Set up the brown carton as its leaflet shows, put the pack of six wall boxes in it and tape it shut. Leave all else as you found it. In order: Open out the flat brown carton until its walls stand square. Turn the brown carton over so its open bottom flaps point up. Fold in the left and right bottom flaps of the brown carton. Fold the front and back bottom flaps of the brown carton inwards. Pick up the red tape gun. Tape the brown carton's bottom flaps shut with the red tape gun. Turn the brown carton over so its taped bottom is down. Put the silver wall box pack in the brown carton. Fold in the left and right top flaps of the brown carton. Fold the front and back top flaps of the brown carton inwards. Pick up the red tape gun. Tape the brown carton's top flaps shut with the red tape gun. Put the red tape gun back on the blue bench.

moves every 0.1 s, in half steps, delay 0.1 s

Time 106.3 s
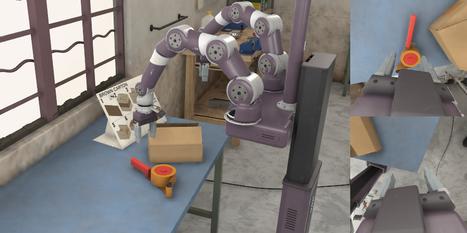C523 R537657754499600499490500600080e573564707 L469689635501600500574499567066e505575613

Re494492506 Le500504500
hold
R503504499e499504502 L501502498e499506502
R503516497e500520500 L503516499e499518502
R501528496e499528502 L501530498e497532503
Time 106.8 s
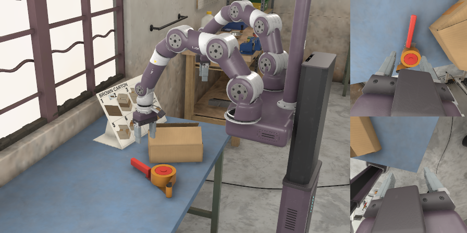C523 R537658755500600500491500600080e572564707 L469689635500600500574500567066e505576613

R501534498e496532505 L501536498e497536503
R501530498e497530503 L501530498e497532503
R501524498e499528502 L501524498e499526502
R503522499e500526500 L503522499e500526500
R503524497e499526502 L503524499e499528502
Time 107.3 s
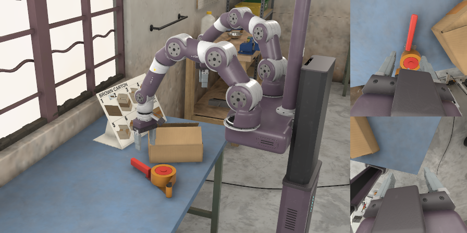C523 R537666755500600500491500600080e572571708 L469698635500600500574500567066e504584614

R501524496e499526502 L501524498e499526502
R501520498e499524502 L501520498e500524500
R501520498e499526502 L501522498e500524500
R501520498e500526500 L501522498e500524500
R501522498e500526500 L501522496e500526500
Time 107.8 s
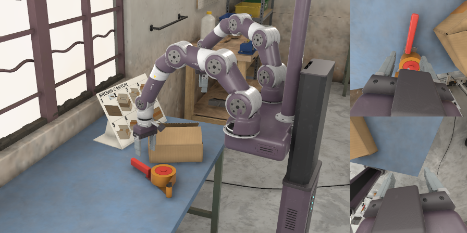C523 R537673755500600500491500600080e572578708 L469705635500600500574500567066e504591614

R501522498e499526502 L501522498e500524500
R503514497e501522498 L501514498e502518501
Re503512499 Le504510499
hold
hold
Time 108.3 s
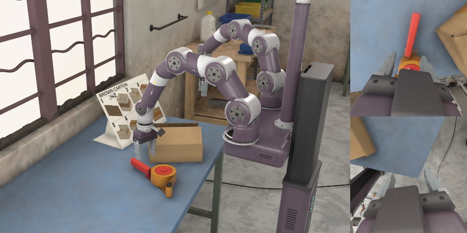C523 R537678755500600500491500600080e573584707 L469709635500600500574500567066e505596613

hold
L503526497
L506552496
L506562494
R501498498 L506562494
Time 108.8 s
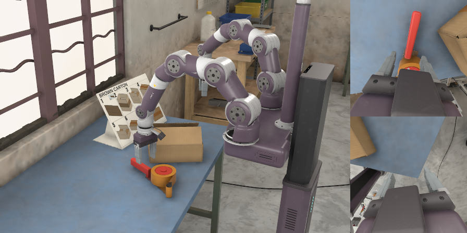C523 R537678755500600500491500600080e572584707 L470713634500600500574500567066e503600614

R501498498 L504562495
L501558496
L501540498
L503522499
L503508499
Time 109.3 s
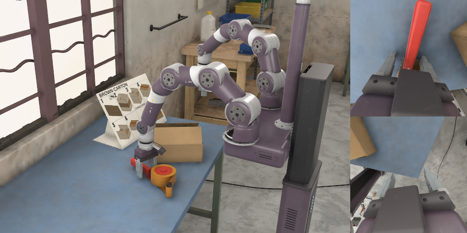C523 R537678755500600500491500600080e572584707 L470730633501600500574499567066e500613616

hold
hold
L501502498499500502460
L501502498499500502460
L503502497500500500460
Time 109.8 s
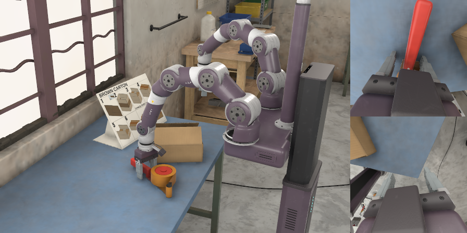C523 R537678755500600500491500600080e572584707 L470732634500600500574500567051e500613616

L501502496500500500473
hold
hold
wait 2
L503496499
L503490499
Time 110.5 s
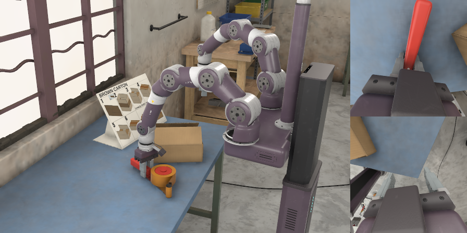C523 R537678755500600500491500600080e572584707 L470732634500600500574500567026e500613616

L501480498
L501468496
L503456497
L503442499
L500430500
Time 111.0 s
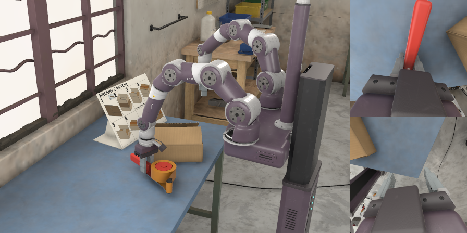C523 R537678755500600500491500600080e572584707 L470724633499600501574500567026e501608615

L504420501
L514402513494494492500
L524384527492488491500
L530380542508498509500
L532384555525512532500
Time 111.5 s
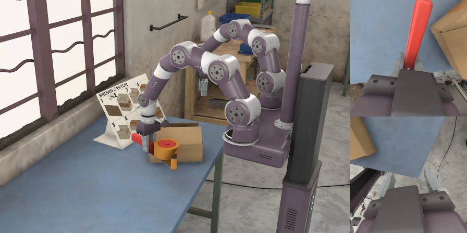C523 R537678755500600500491500600080e572584707 L474698638500600499571500571026e509590614

L534392560535516546500
L535392565542518550500
L538396568545520549500
L541396571547522548500
L551396574546522543500
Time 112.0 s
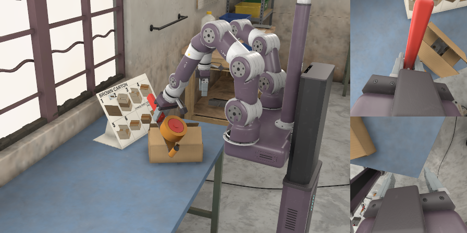C523 R537678755500600500491500600080e572584707 L482672654463586534578509561026e535569604

L563394581547522535500
L569396583547524529500
R496498492 L575402583549526523500
R463506466500502500500 L582412581556528515500
R432512434500504500500 L591426575563530507500
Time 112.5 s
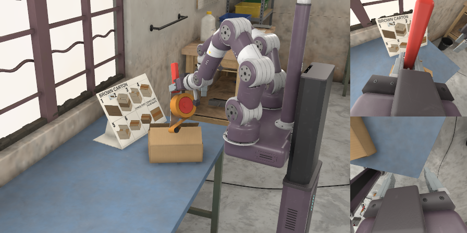C523 R535678753500600500491500600080e572584707 L501643678452540578587509549026e550565596

R435516406 L599454561565534497500
R453516389 L607480547558536490500
R457510384499498502500 L611496534534534493500
R455506385499494502500 L605510525511530498500
R445502388498492499500 L590530520503524499500
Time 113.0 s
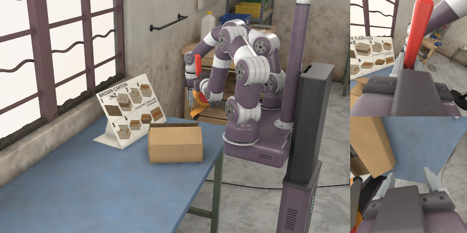C523 R519683726500600501491499600080e564582695 L528635692479500598597488521026e551573605

R434498395498490499500 L567550514500518500500
R425496403497490501500 L544572509500514500500
R419496409497492501500 L526586505500508500500
R411494413499494502500 L514594503
R406494415499498502500 L505594498
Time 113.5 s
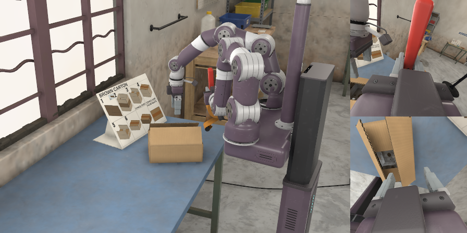C523 R499682699501600501484500599080e554584682 L542654696491499600599488509026e552586619

R406500423499508502500 L502590494
R412510436499518502500 L501578496
R445534462 L501546496
R481558487 L501514496
R499562497
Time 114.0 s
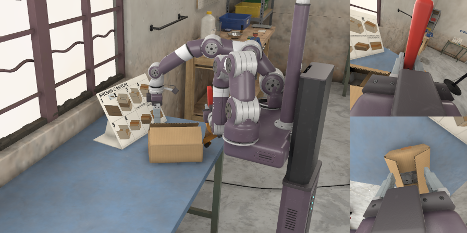C523 R479686684501600501491499600080e539596674 L542673696491500600599488509026e549605629

R502558501499502502500
R502556501
R500554500499500502500
R503552499
R503548499
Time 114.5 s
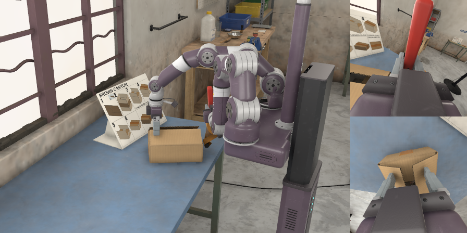C523 R478703684500600500492500600080e535606675 L542673695491500600599488509026e549605629

R503538499
R504532499
R504522499
R504514499
hold
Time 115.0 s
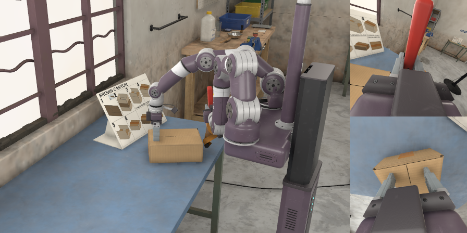C523 R478709684500600500492500600078e534611675 L542673695491500600599488509026e549605629

hold
R506510500 L488494498501502498500
R509510499 L476492496499502497500
R511510499 L472494495
L474494495
L482494498
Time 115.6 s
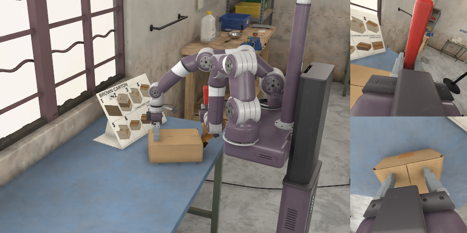C523 R478709684499600500492500600079e534610675 L537672695492501600599487508026e545604628

L488490498
L494474498
L498460499
L498452499
L500450500
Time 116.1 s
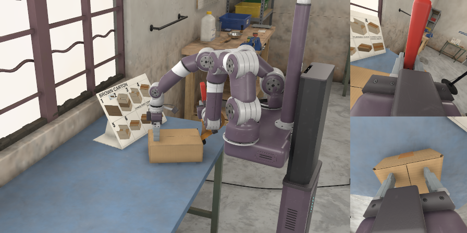C523 R478709684499600500492500600079e534610675 L535668694492502600599485508026e544600625

L500456500
L499464502
L492476499501500504500
L485488499
L485500499
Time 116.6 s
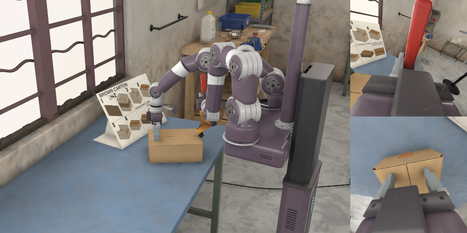C523 R478709684499600500492500600079e534610675 L533658694492501600599488508026e545591621

R511508499 L488506498
R509492503 L490504499500500500500
R509476511 L490502499499500502500
R500468544 L488502498
R494476578 L482502496
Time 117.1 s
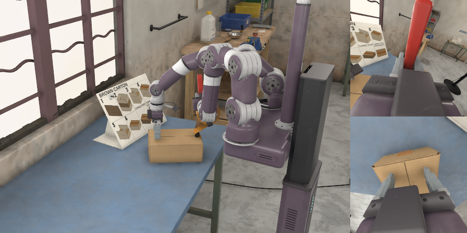C523 R479706686500600500492500600080e535609676 L529659694492501600599489508026e542592620

R499486597e496506554 L467502497500500494500e491502497
R504490605 L453502496500500487500e468506493
R523494601 L439502492501500484500
R547498590 L427504490502498482500
R575496564502502501500 L417506491501498477500
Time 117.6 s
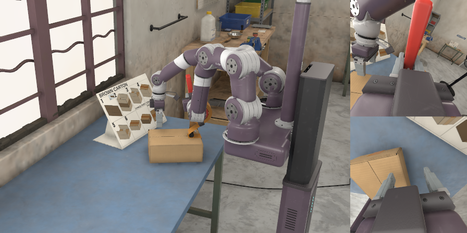C523 R482703713500600499492501600080e536609690 L517659694493500600597479507026e534593619

R594498534 L408510490501498473500
R603498514 L399514487501498471500
R601498496 L391518486501498471500
R581496466 L390520488501498471500
R557496439 L394522487501498473500
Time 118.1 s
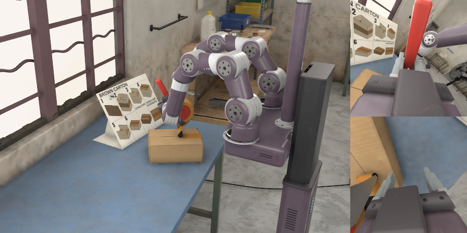C523 R505703720499600500492500600080e548597696 L492661692493500600588454506026e518598615

R529500415 L394524487500498475500
R506502403 L399526487501498477500
R492506400 L401526487501496479500
R487510407 L405526489501496479500
R490516423 L406526491500498481500
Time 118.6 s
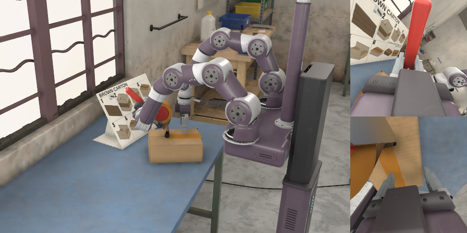C523 R511704696500600501493499600080e550590684 L461668689493500600570429505026e502611612

R493520445 L412524491499498483500
R498522470 L422520492500498487500
R501520490 L433514492501498492500
L447508495499496497500
R503506499 L459500497498496499500
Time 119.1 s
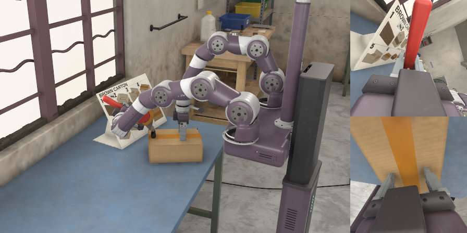C523 R509709687500600500492500600080e547593678 L439673687494500600557418503026e492627609

L467496497499498502500
L471494499
L479500499
L492510499
L506514500
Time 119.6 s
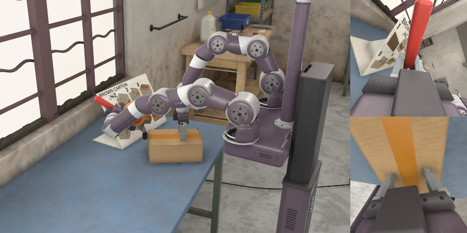C523 R509709687500600500492500600080e547593678 L431674686493501600558418505026e489634608

L519516500
L523518501
L520520503
L518530502500502494500
L515532501
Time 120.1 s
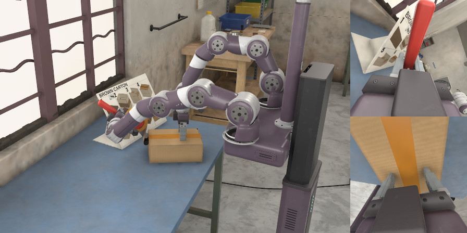C523 R509709687500600500492500600080e547593678 L434679686492500600559420505027e490637608

L508518501501500498500
L504498501501500503500
L502476501499500515500
L502458501497500528500
L502448501497500535500
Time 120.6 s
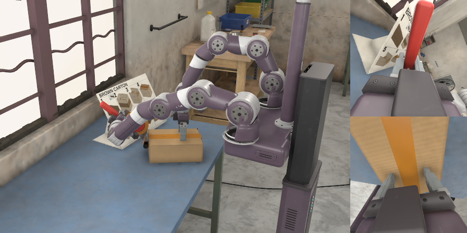C523 R509709687500600500492500600080e547593678 L435682686493500600564423505026e490639608

R503502499 L498440499497500533500
R503492499 L498432499497502533500
R503476499 L504426501497502533500
R501456503 L511424499499500534500
R503444510 L519420500498500535500
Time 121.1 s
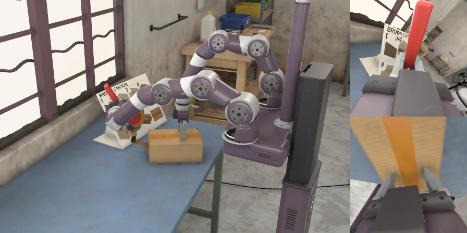C523 R509707687500600500492500600080e548591677 L435666686492501600586450507026e491624608

R501442515 L527424501498502535500
R502446520 L531432502498502531500e527450496
R502466513 L520458503499500516500
L508484503501500504500
R500500500 L502498501
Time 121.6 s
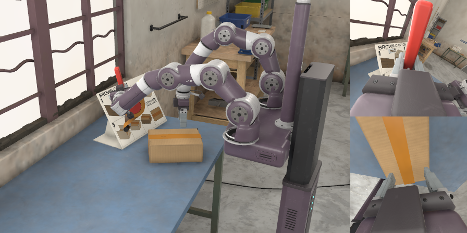C523 R509693690500600500492500600080e553583678 L441649687492501600597477508026e497609606

hold
hold
hold
L506494500500500500500
R504498499 L506494500
